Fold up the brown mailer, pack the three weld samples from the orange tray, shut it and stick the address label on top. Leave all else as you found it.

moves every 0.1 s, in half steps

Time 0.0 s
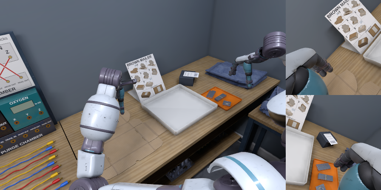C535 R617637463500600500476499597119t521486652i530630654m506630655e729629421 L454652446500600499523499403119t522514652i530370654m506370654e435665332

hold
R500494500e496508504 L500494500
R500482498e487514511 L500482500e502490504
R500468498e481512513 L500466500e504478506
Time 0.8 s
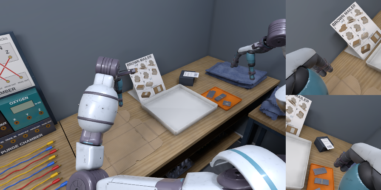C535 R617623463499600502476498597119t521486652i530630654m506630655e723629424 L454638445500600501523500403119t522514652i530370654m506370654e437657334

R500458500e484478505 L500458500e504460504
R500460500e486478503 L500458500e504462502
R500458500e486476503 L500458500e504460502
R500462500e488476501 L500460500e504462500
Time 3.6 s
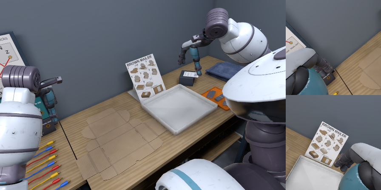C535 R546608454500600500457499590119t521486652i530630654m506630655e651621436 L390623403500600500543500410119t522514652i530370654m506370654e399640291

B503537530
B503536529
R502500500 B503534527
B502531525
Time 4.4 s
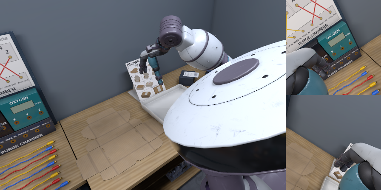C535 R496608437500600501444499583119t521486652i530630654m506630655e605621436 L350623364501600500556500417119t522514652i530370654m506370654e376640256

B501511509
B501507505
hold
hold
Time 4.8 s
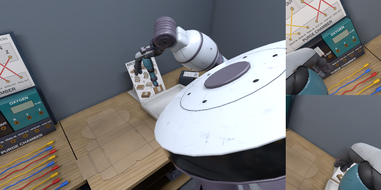C535 R492608436500600501443499582119t521486652i530630654m506630655e599621436 L346623360501600500557500418119t522514652i530370654m506370654e374640251

hold
hold
hold
hold
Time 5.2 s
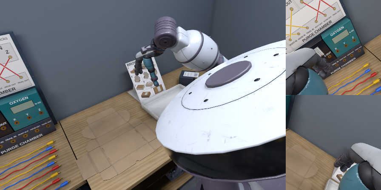C535 R492608436499600500443499582119t521486652i530630654m506630655e599621436 L347623361500600500557500418119t522514652i530370654m506370654e374640252

Li499500500m500503500
Li497500500m500524497
Li494500500m501557479
Li493500499m502567451
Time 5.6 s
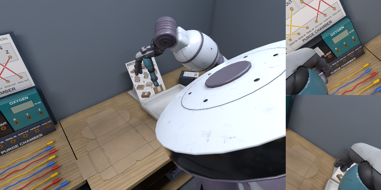C535 R492608436499600500443499582119t521486652i530630654m506630655e599621436 L347623361500600500557500418109t522514652i527370653m506399650e374640252

Lm502546446
Lm502518462
hold
Lm500501495
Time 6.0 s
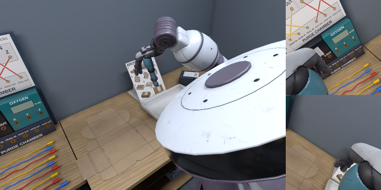C535 R492608436499600500443499582119t521486652i530630654m506630655e599621436 L347623361500600500557500418084t522514652i522374654m509445594e374640252

hold
Ri499500500m500497500 Lm500500499
Ri497500500m500476497
Ri494500500m501442479
Ri493500499m502433450
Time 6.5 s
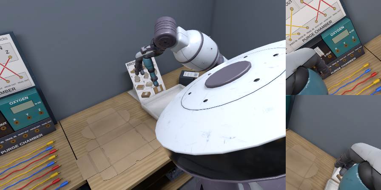C535 R492608436499600500443499582108t521486652i527630653m506601650e599621436 L347623361500600500557500418084t522514652i522374654m508445593e374640252

Rm502454446
Rm502483462
hold
hold
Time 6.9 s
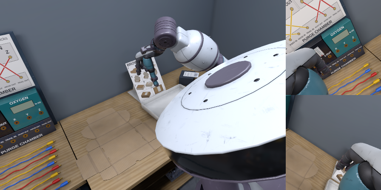C535 R492608436499600500443499582083t521486652i522626654m508555595e599621436 L347623361500600500557500418084t522514652i522374654m508445593e374640252

R494512500498492500500i499499500e516494497 L522510503t500499500i500501500
R486526501496484500500t500504501i499496500e526492495 L546522507502502500500t500496501i500505500
R480542501494474502500t500507501i500493500m500500499e528508492 L571534514502502502500t500493501i500507500
R474550501492468502500t500510501i500493499e520526493 L585542515502502502500t500491501i500506499
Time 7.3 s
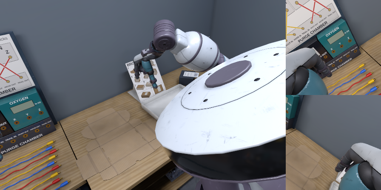C535 R490612436500600499437501577078t522489653i521619656m509555594e603621435 L353626362500600501556500417078t522511652i522382656m508445593e375643250

R470558502490464503500t500510501i500493499 L595546517502502502500t500490500i500506498
R468556502490464505500t500510500i500493499 L595544517t499490500i499507499
R468556500492464504500t500511500 L595548517502504500500t499489500i499508500
R468556500492464504500t500511500i500495500 L595546517504504500500t500489500i500510496
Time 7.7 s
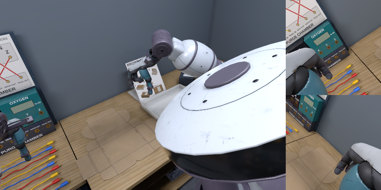C535 R483624436500600492417504556058t522504653i522609654m509555593e604628433 L375637366498600502555503416058t521497653i521391654m508445593e377650251

R468558500490464503500t500502500i500495500 L595544517t501490498i501511490
R468558502490464503500t500512500i501483500m500499497e479552491 L595546517502502500500t501490492i502510485
R468558502492464502500t500501500i500499500m500499500 L595546517502504502500t502489484i503509485
R468558500492464504500t500504500i500498500 L595548517502504502500t502490483i502508491
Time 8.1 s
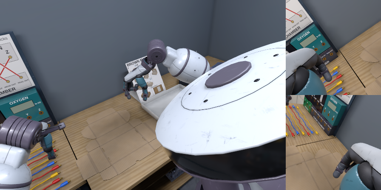C535 R476636435501599486405506532042t522513654i522598655m509554591e600638432 L395646370497600505553506416036t523482645i524406639m508445593e381658254

R470556500492466502500t500497500i499508500m500500502 L595546517502502500500t501492488i501504496
R470554500490466503500 L595546517504502500500t500495495i500503499
R468554500490466503500 L595546517i500502499
R468556500492464502500i500501500 L595546517502504502500i500502500
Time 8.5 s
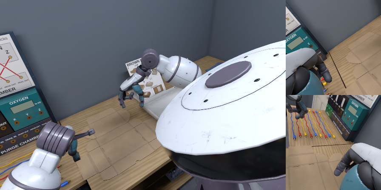C535 R470648435504598480400505506048t522511654i521605655m509554593e593645431 L415656373496600507552508415025t524474634i525412635m508445593e385667262

R468556500492464502500 L595544517502504502500t500499499
R468556500492466502500 L595546517502504502500i500500501
R468556500492466502500 L595546517502502500500t500497499i500502499m500500499
R468554500492464502500 L595546517504502500500t500499500i500501500m500501500
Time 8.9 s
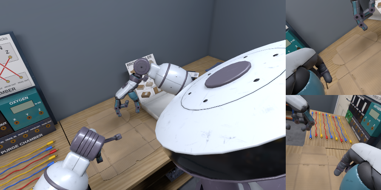C535 R464658435508597477401504484049t521511654i521605655m509554593e584651430 L432665377494599509550510414024t524473633i525412635m508445593e393676272

R468556500492464502500 L595546517504504502500i500502499m500501500e541542546
R468556498492466502500 L595546517t501500500i500499500m500500501e543538546
R468560496492470502500 L589550517502502502500e546540541
R468564494494474500500 L581558517502502500500t500499500e548542527
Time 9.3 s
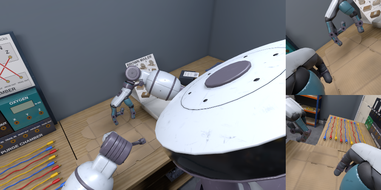C535 R456671435513595473410500456049t522510654i521605655m509554593e571655428 L454676381493599512548513413022t524471633i525413635m508446593e402685282

R467580486498484500500 L563576520e540540504
R467586480500494500500 L543586522e533534486
R473576480 L527576516
R481552487 L517554511
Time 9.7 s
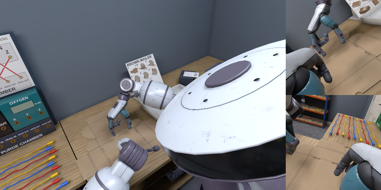C535 R450688431515595472413499450049t522510654i521605655m509554593e565662424 L465692385493599511548513413021t524471633i525413635m508446593e409692281

R492524492 L508526506
R498508498
L500500500
hold
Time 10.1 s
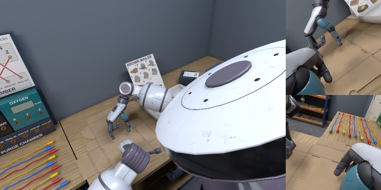C535 R449691430515595473413499450049t522510654i521605655m509554593e564663423 L466695386494599512548514413021t524471633i525413635m508446593e411694280

R500504500 L498506500
R498522500 L494532504
R498540500 L492556506
R498546500 L494554504e498506470
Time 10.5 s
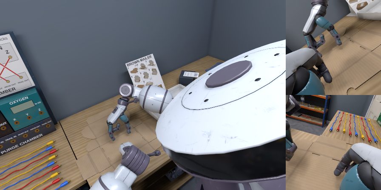C535 R448695430515595473413499450049t522510654i521605655m509554593e564665422 L465701387494599512548513413021t524471633i525413635m508446593e411695277

R500538500 L496534502
R500532500 L498514500
R502540498
R502548498t498501500
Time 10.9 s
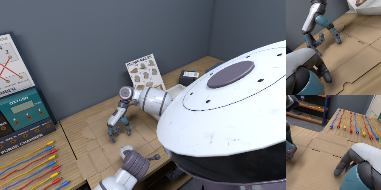C535 R448698431515595474413499450049t523510653i522605655m509554593e563666422 L465705387494599512548514413021t524471633i525413635m508446593e411695274

R504554498
Rt497502500
hold
R504554498t496502500
Rt495503500i498502500
hold
Rt494504500
L497502510
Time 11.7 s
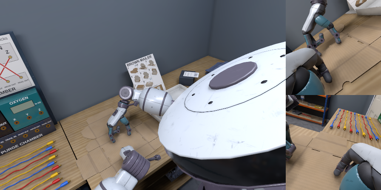C535 R448698431514596474413499450050t523509653i522605654m509554593e563666421 L465705386494599512548514413021t524471633i525413635m508446593e411695274

L495502512
Rt493504500 L493504512
Rt493505500i498503500
hold
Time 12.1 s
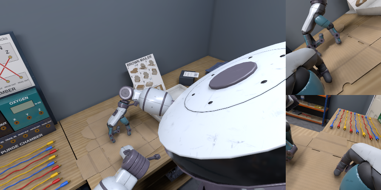C535 R448698431514596474413499450050t523509653i522605654m509554593e563666421 L465706387494599512548514413021t524471633i525413635m508446593e411695274

Rt492505500
hold
Rt492506500
Ri498503501 L496508506
L496512506
Rt491506500
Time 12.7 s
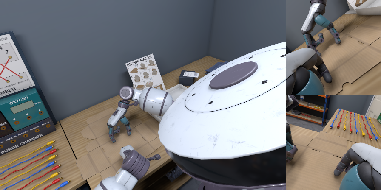C535 R448698431514596474413499450049t522510653i521605655m509554593e563666421 L465706387494599512548514413021t524470632i525413635m508446593e411695274

hold
Rt491506500 Lt501501501
hold
L494508508
Ri499504499
Rt491507500 L493506510t501501501
L489508515t501501502
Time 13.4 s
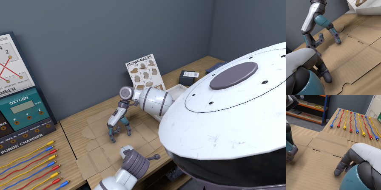C535 R448698430514596474413500450049t522510653i521605654m509554593e563666422 L465706387494599512548514413021t524471633i525413635m508446593e411695274

Rt490507500 L487508519
L487508519t500501501
L487508519
Rt490506499 L487510517
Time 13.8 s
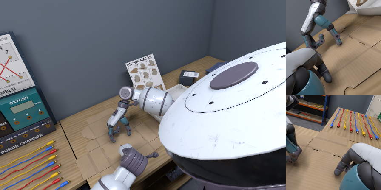C535 R448698430515596475413500451049t522510654i521606654m509554593e563666422 L463706390494599512548513413023t525473634i525413635m508446593e411695275

R502556500 L489510515
L489510515t499499500
Lt499498500
Ri499502501 Lt499497499
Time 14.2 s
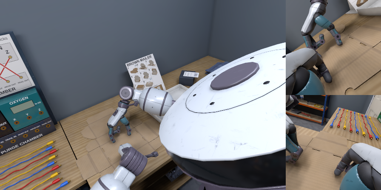C535 R448698430515596475413500451049t521511653i521606654m509554593e563666422 L463705390494599512548513413025t525474635i525413635m508446593e411695276

Lt499496499
L491510513t499495498
R500556500t491506499i500502500 L489504517t499494498
L487500519
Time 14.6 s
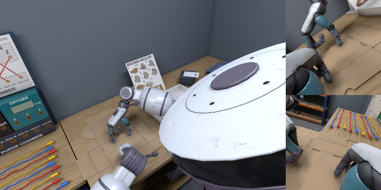C535 R448698430514596474413500451049t521510653i521606655m509554593e564666422 L463705390494599512547513413026t524475635i525413635m508446593e411695276

L485496519t499493498
L485492519t499491496
L483490519t499489495e491490513
Ri500501500 L483490521t499488495e489488513
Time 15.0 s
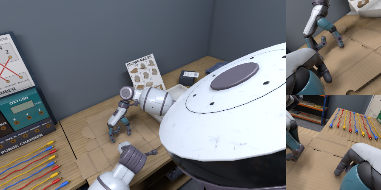C535 R448698431514596475413500451049t521511653i520607654m509554593e564666422 L462703391494599512548514413027t524476635i525413635m508446593e410694277

L485488523t499487494
L485486523t500486494
Rt492505500i502500501 L483484525t501485493
L482482527
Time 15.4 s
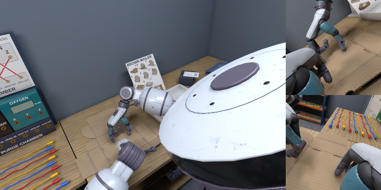C535 R448698431514596475412500452049t521511653i520606654m509554593e564666422 L462698392494599512547514413026t522475634i525413635m508446593e409692280

L480482529
Rt493505500 L478484533504500502500
Ri503500501 L476486537510500505500t502489498
Rt494505500 L474490540515500509500
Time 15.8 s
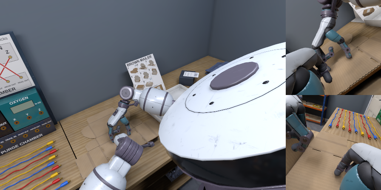C535 R448698431514596475412500452049t522510653i521606655m509554593e564666422 L459692396491598517547519414018t522468629i525413635m508446593e408691283

L470494542517500509500t503493501
L470500544517500509500t503496503e490492493
Ri502500500 L468506544519500511500t503499504e489494489
L470512544521500511500t503502504e493500482
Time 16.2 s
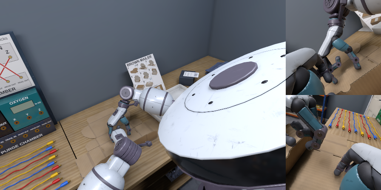C535 R448698431514596475412500452049t522511653i521606655m509554593e564666422 L453689404484594529545533417012t524461629i525413635m508446593e406689283

L472518542519500509500t503505505
L474520540514500507500t502508505
Ri502499501 L476526535508500504500t502509505
L480530531504500502500t501510505
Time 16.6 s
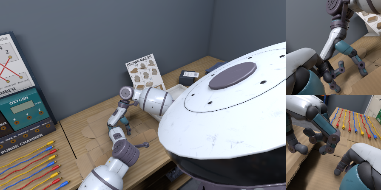C535 R448698431514596475412500452049t523511653i522606654m509554593e563666422 L449692411480591537543542420017t526466633i525413635m508446593e406689281

L482530527t500510504
Rt493504500 L485524523t500507502
Rt493504499 L487520517t499505501
L489518515
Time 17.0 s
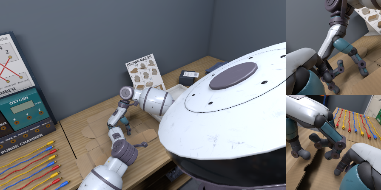C535 R448698431514596474412499452049t523510653i522606655m509554593e564666422 L447694413480591537543542420024t526473634i525413635m508446593e406690281

Lt499502501
Rt494504500 Lt498501501
Lt498500501
Ri502498501 L490516509
L492512506t498499501
Rt494504501 L496506500e494496496
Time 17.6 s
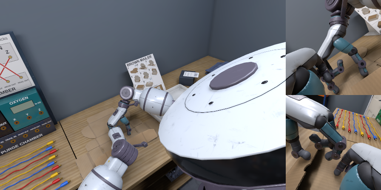C535 R448698431513596474412499452049t523510653i522606655m509554593e564666422 L447694413480591537543542420024t525473633i525413635m508446593e407690281

L502496492t498498501
Ri501498500 L507486484498500498500t498498501
L513478479494500496500
L515472477488500495500
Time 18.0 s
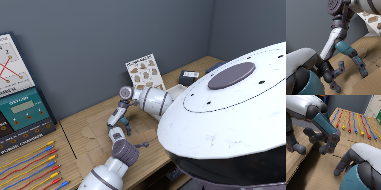C535 R448698431514596474413500451049t523510654i522605655m509554593e563666422 L449690409481591536544541420023t523472635i525413635m508446593e406689281

Rt493505500 L503472482484502493500
L473476490481506491500t500498499e470466506
R506544496 L442478497479512491500e451450489
R506520494 L414476501477518491500t501500499e439438477
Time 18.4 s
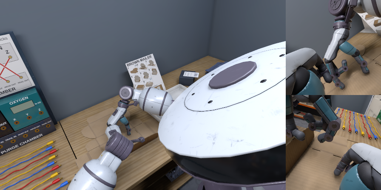C535 R448698431514596475413500451049t523510654i522606654m509554593e563666422 L448685405486595527543531415021t523471634i525413635m508446593e401683282

R502496500498502500500i501498501 L402476510477520489500e439434477
R497472512500508502500 L397482526481516491500e449440487
R490458529504518504500t498502500e511476513 L398488536484514493500
R488472541510528501500t503498500i499501500 L398496540484514495500
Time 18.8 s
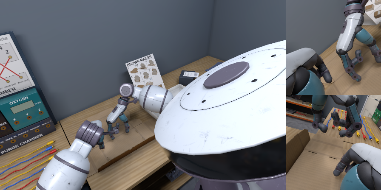C535 R447694433513596474411500455045t516514654i522604655m509554593e565663423 L428681408494599514533515407022t524471634i525413635m508446593e390671280

R485494549514534501500t505496500 L405498548486514495500
R481504551514534503500i499501499 L417506561490512495500
R479502553516536503500 L434512576492510496500
R481500553516536503500 L449516587494508498500
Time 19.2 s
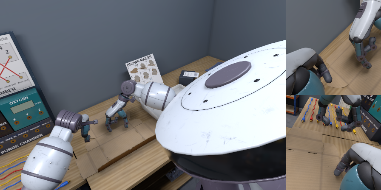C535 R443692444506598482402503481048t521510654i521605655m509554593e568661425 L408681421499600504524504403022t524471634i525413635m508446593e388664288

R483500553516536503500 L457516595494508498500
R483502551516536503500 L462518598494508500500
R481502551516536503500 L462520600496508500500e525474587
R479502551516536503500 L462520600496508500500e527470587
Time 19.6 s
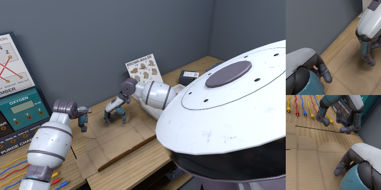C535 R439692456501600491400502507049t521510654i521605654m509554593e569661425 L399684441501600498517498402022t524471634i525413635m508446593e392659306

R481500545516532501500 L460518598496508500500e533466590
R486502533512526501500 L462520598496508500500
R491500521510516501500 L472524598496506502500
R497504510 L495540596496504502500
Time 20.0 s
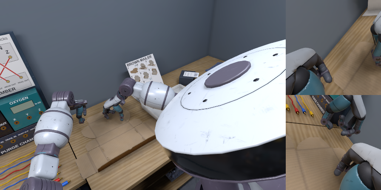C535 R435691464499600499403500526049t521510654i521605654m509554593e567660425 L390688461502600494512494401022t524471634i525413635m508446593e400651327

R500502502502502500500 L515550593496504502500
L521554589498504502500
L519548581498504504500
L516540563498502504500
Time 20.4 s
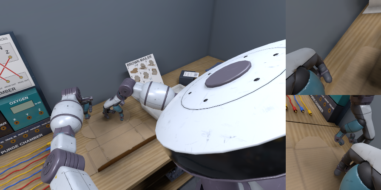C535 R435691464500600500404500526049t521510654i521605654m509554593e567660425 L393698479502599490508490401022t524471634i525413635m508446593e417642348

L512528543
L507516520500500502500
hold
hold
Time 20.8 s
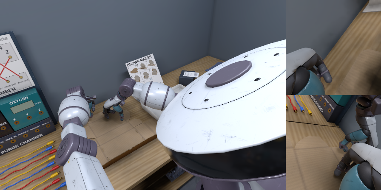C535 R435691464499600500404499526049t521510654i521605654m509554593e567660425 L395701484502599489508489401022t524471634i525413635m508446593e425637356

L500504500
hold
hold
hold
